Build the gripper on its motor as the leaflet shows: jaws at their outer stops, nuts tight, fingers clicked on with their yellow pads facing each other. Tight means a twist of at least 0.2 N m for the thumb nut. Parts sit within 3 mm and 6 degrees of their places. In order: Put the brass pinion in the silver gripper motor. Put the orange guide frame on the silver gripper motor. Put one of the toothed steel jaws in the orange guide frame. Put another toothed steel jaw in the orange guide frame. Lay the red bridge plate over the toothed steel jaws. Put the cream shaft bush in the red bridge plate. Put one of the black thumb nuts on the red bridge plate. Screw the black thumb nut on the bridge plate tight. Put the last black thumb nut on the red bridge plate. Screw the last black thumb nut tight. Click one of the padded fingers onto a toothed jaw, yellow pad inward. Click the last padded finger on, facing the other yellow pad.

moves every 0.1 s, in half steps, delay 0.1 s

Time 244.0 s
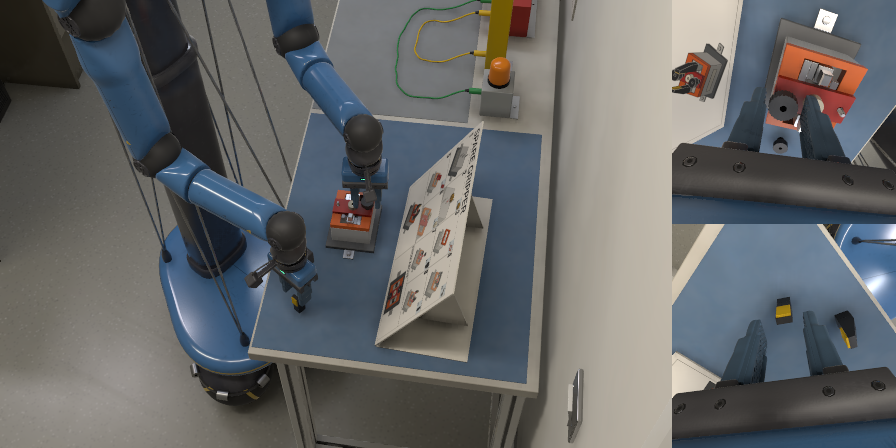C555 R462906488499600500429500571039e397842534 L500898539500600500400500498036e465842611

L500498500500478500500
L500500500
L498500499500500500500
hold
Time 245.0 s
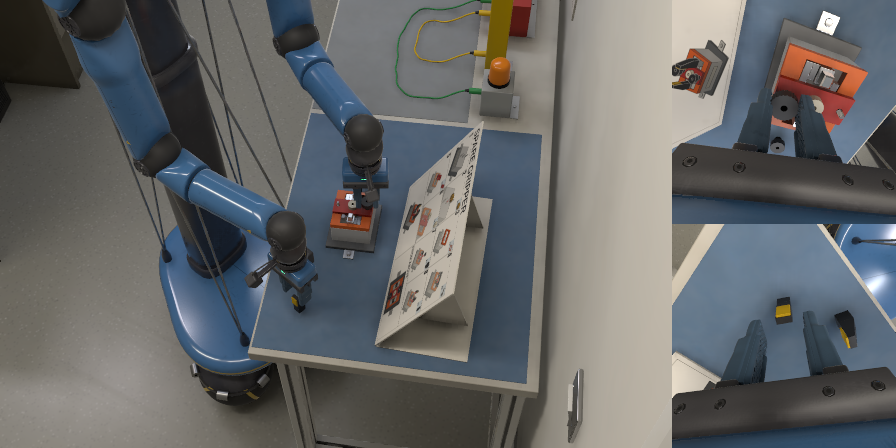C555 R462906488499600500429500571039e397842534 L501898539500600500401500516026e465842610

L498500499500616500500
L498500499500616500500
L497500501500618500500
L497500501500618500500
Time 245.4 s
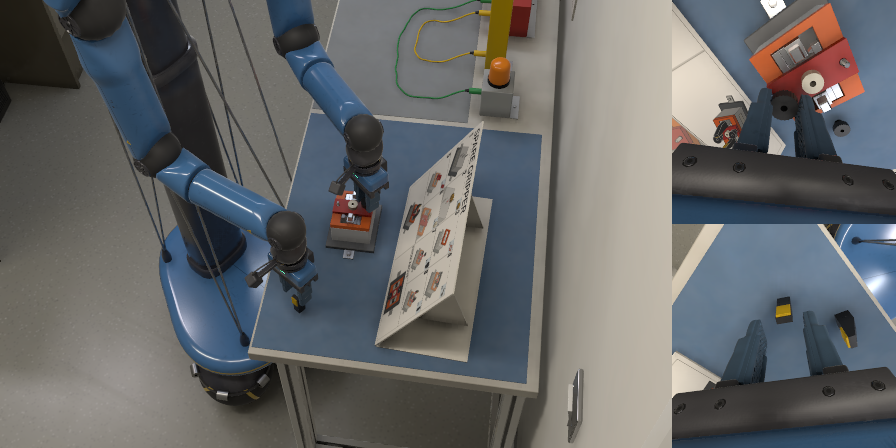C555 R462906488499600500429500571039e397842534 L501898539500600500450500586026e465842611

L497500501502616501500
L497500501502616501500
L497500501500618500500
L497502501502618501500
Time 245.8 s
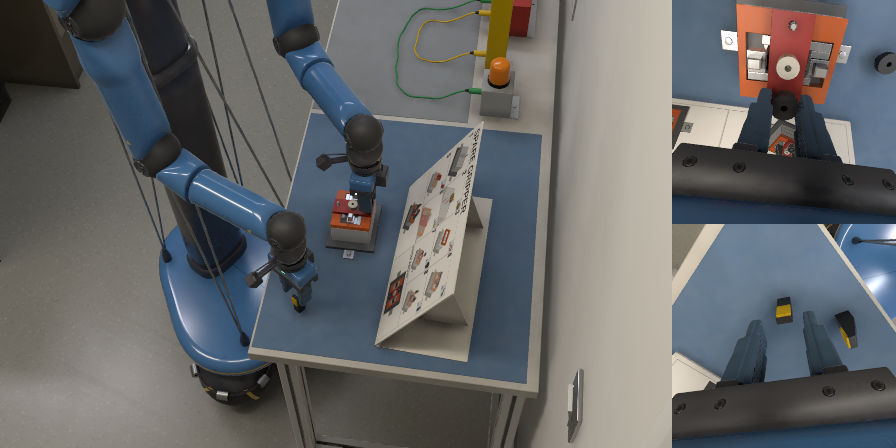C555 R462906488499600500429499571039e397842534 L501898539500600500535500593026e465842611

L497502501502616501500
L497502501502616501500
L497502501502618501500
L499502502502618501500
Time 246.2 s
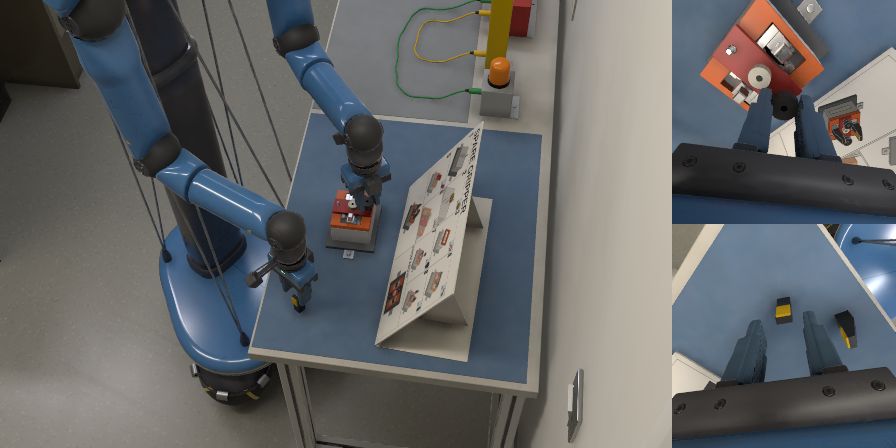C555 R462906488499600500429500571039e397842534 L501898539500600500595500531026e465842610

L499502502500618500500
L499502502500616500500
L499502502502616501500
L499502502502618501500
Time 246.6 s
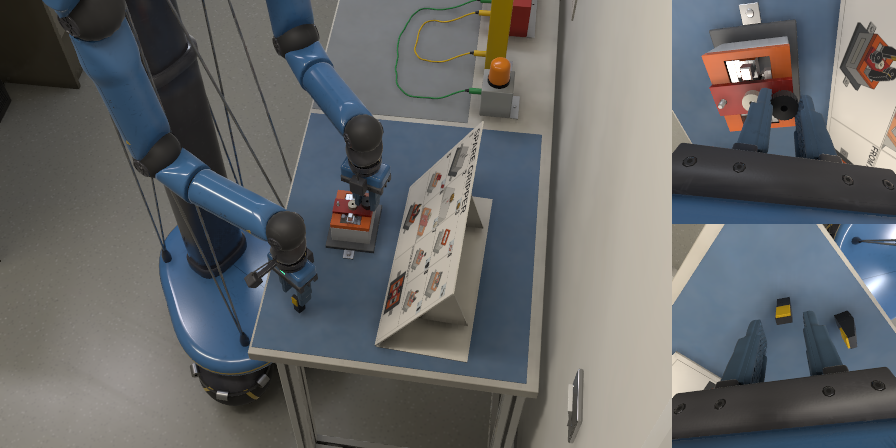C555 R462906488499600500429500571039e397842534 L501898539500600500584500445026e465842610

L499502502500618500500
L499502502500616500500
L499502502502616501500
L499502502500618500500
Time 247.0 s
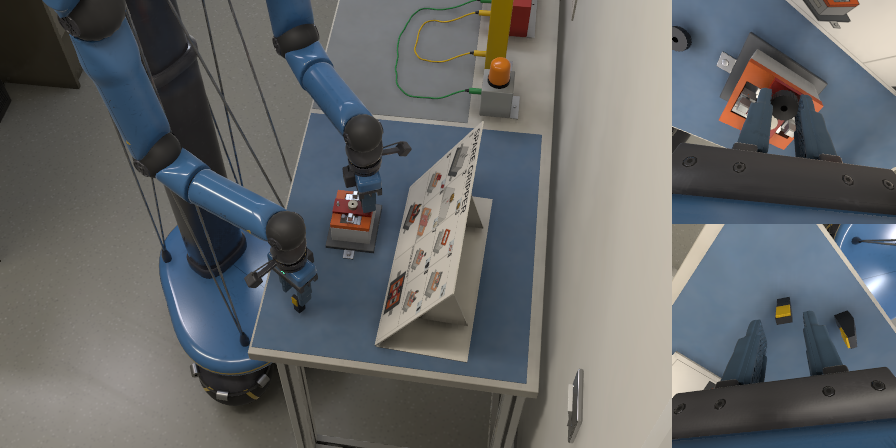C555 R462906488499600500429500571039e397842534 L501898539500600500510500400026e465842611

L500502500500618500500
L500502500502608501510
L500502500500568500500
hold
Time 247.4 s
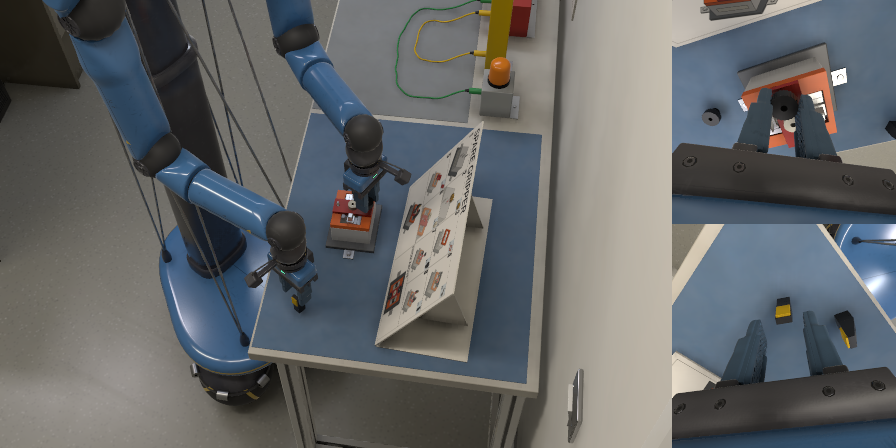C555 R462906488499600500429500571039e397842534 L501898539500600500430500428026e465842610

hold
L500500500500492500500
L500498500500450500500
L499498502500406500500
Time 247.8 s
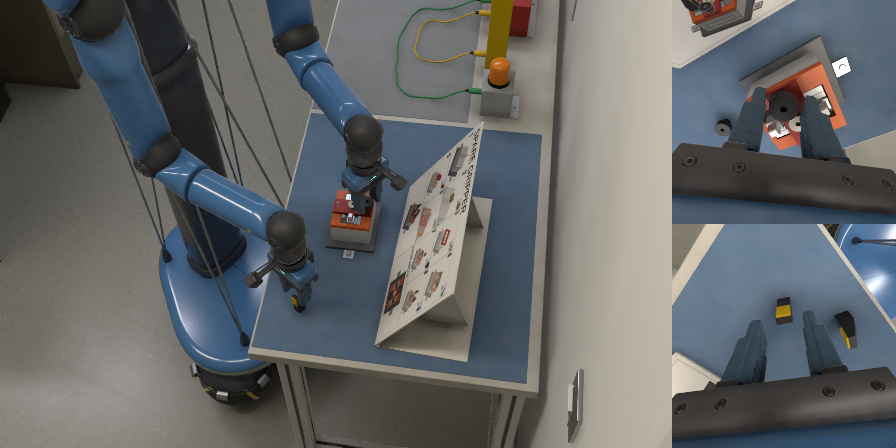C555 R462906488499600500429499571039e397842534 L501898539500600500425500434036e465842611

L500498500500388500500
L500500500500384500500
L500500500500382500500
L500500500500382500500
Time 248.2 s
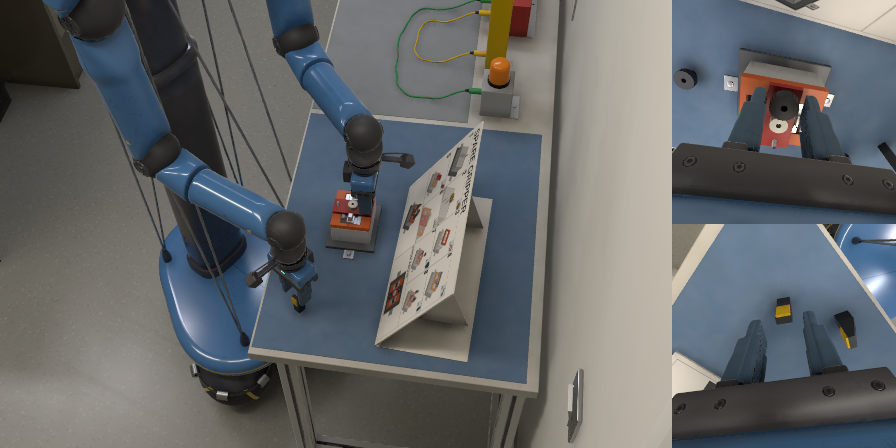C555 R462906488499600500429500571039e397842534 L501898539500600500494500400036e465842611

L500500500500384500500
L500500500500384500500
L499500502500384500500
L499498502500384500500
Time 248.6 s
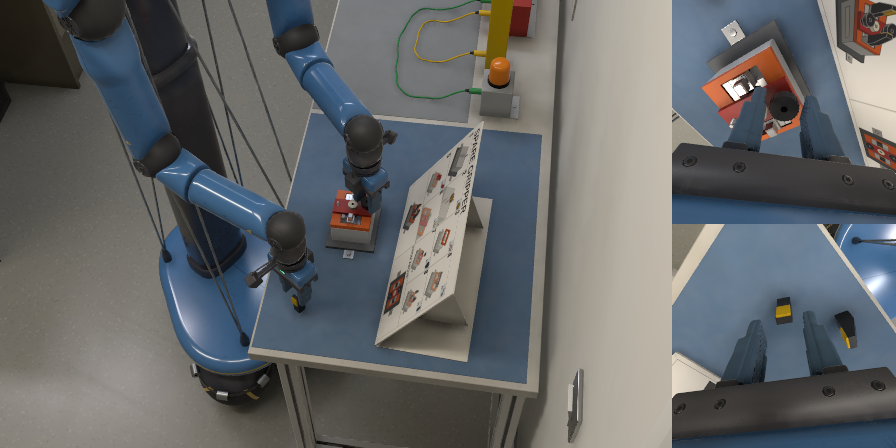C555 R462906488499600500429500571039e397842534 L501898539500600500574500433036e465842610

L500498500500384500500
L500500500500382500500
L498500499500382500500
L498500499500384500500
